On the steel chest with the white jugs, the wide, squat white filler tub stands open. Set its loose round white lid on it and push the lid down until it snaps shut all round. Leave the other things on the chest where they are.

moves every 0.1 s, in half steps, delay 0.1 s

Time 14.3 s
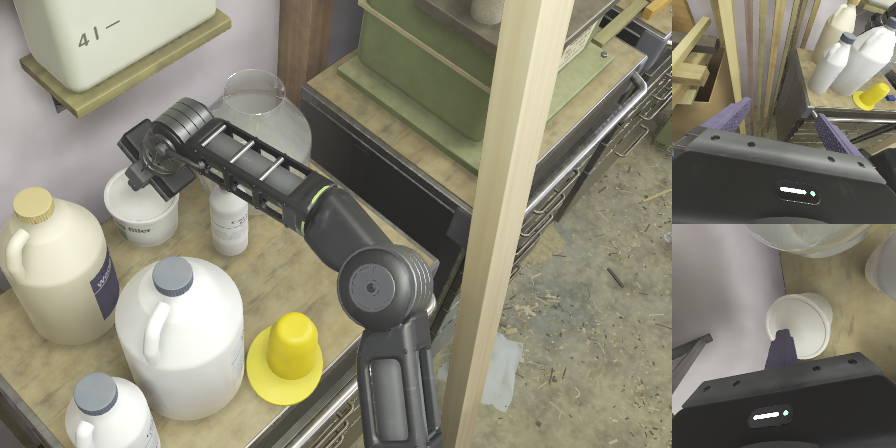C556 R445741427463588531567548443000e533679349 L464712233456557569583497556110e569649153

R502516498
R502516498
R502520498
R502526498
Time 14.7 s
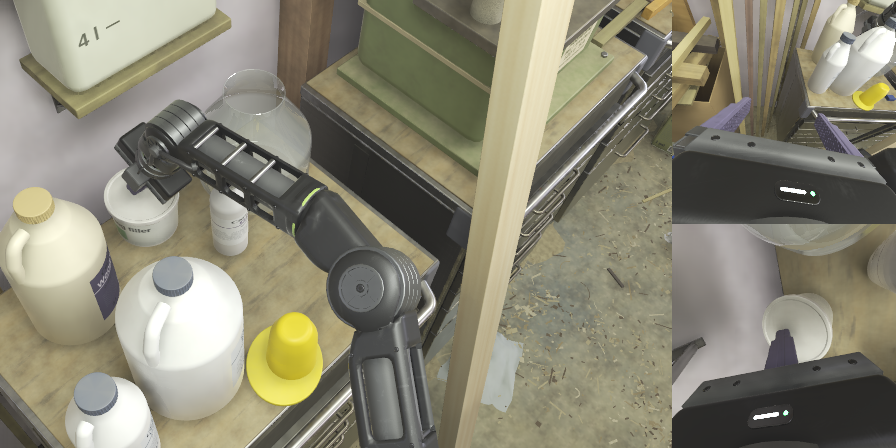C556 R444744427464588531567547443000e532682350 L464712232456557569583497556110e569649153

R502528498
R502528498
R502530498
R502526498
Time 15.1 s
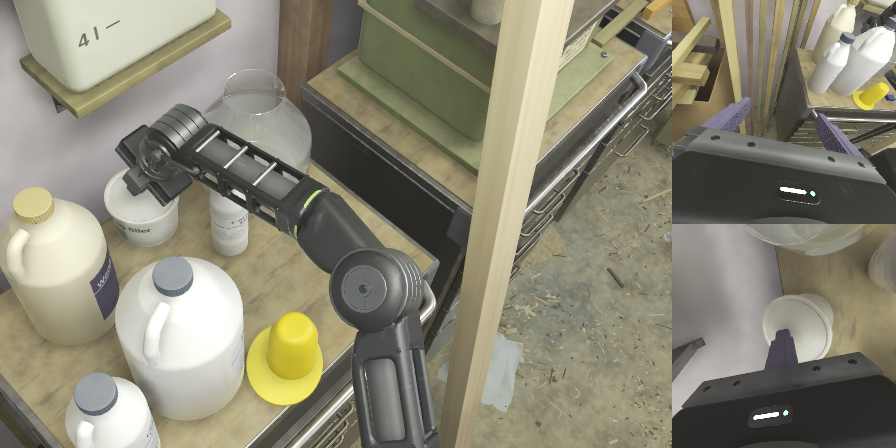C556 R444745427463587531567549443000e532682350 L464712232456557569583497556110e569649153

R502512498
R502496498
R502474498
R502454498e491484491
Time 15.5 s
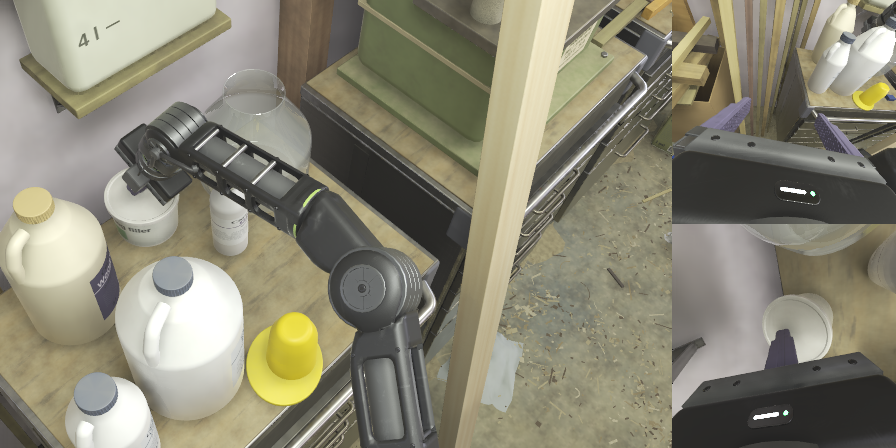C556 R444744427464588530567547443000e532682350 L464712232456557569583497556110e569649153

R502460496
hold
hold
hold
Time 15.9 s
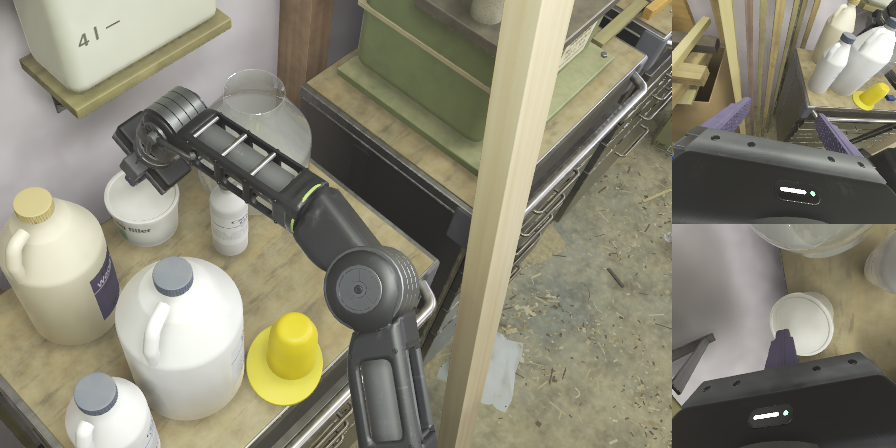C556 R445738427464588530567547443000e531680349 L464712232456557569583497556110e569649153

R516472484502500500540
R536446468502500500540
R551436455500500500540
R558442450498500500540
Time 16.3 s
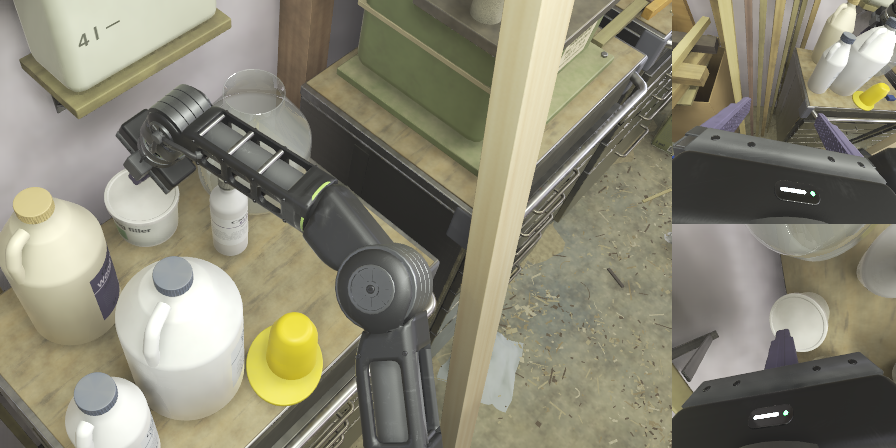C556 R450731423464588531567548443005e538670344 L464712232456557569583497556110e569649153

R556452452498500500540
R549464457498500500540e541456456
R540474464498498500540e538474470
R529482471498498500540e532486481
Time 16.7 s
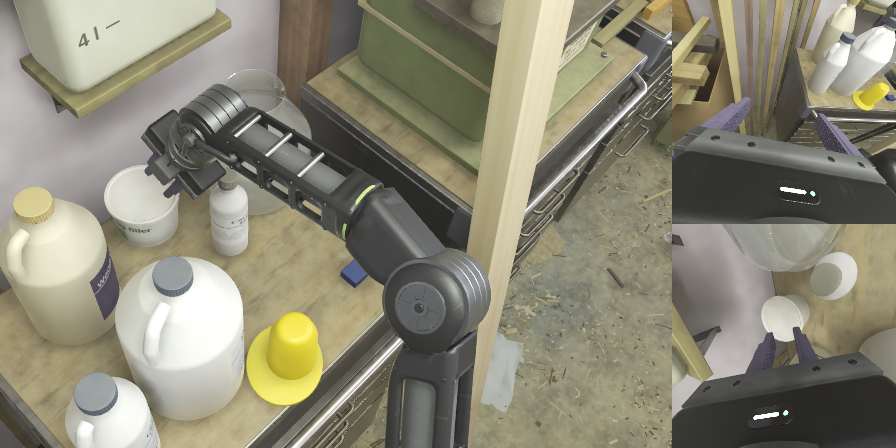C556 R460722415464588531567548443036e546661336 L464712232456557569583497556110e569649153

R516490484498500500540e517494492
R507494495500500500540e506500499
R500498498500500500540
R500498498500500500538
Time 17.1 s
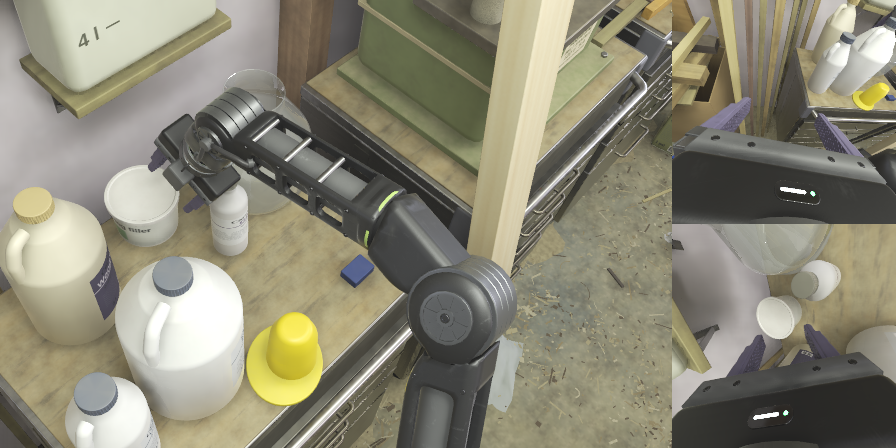C556 R464720411464588531567547443077e550659333 L464712232456557569583497556110e569649153

hold
hold
hold
hold
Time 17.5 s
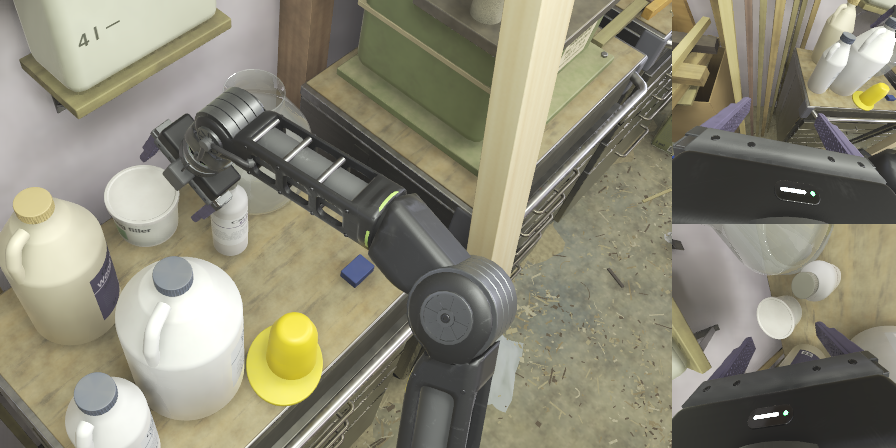C556 R464720411464588531567547443108e550659333 L464712233456557569583497556110e569649153

hold
hold
hold
hold
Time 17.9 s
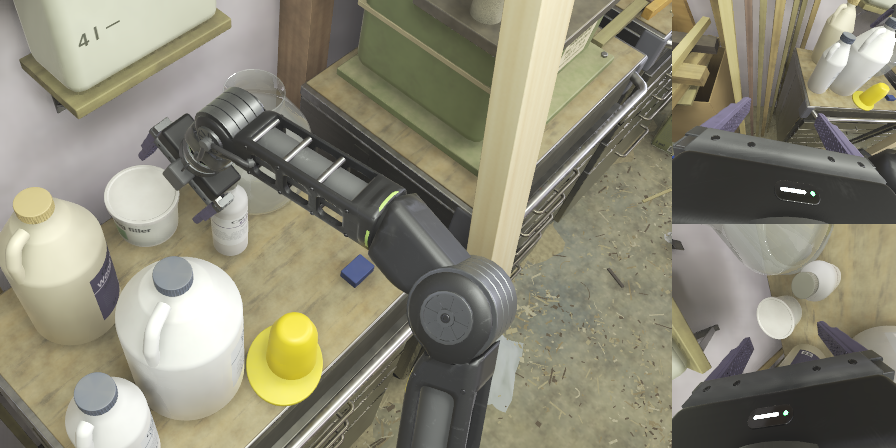C556 R464720411464588531567547443110e550659333 L464712233456557569583497556110e569649153

hold
hold
hold
hold
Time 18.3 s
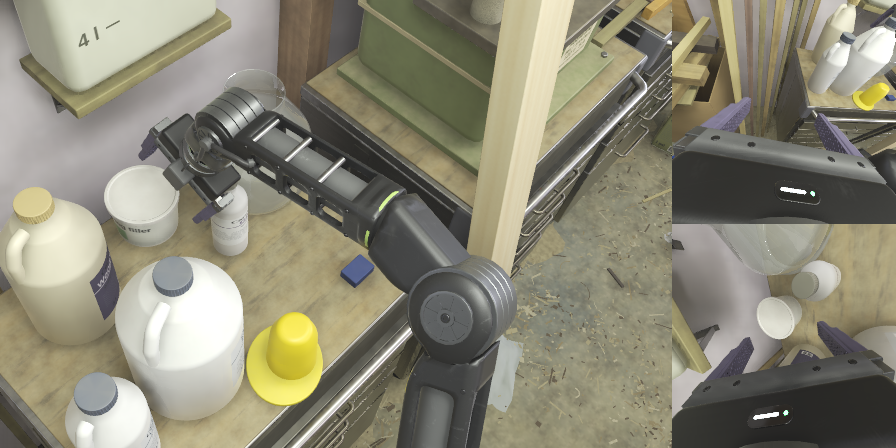C556 R464720411464588531567547443110e550659333 L464712233456557569583497556110e569649153

done
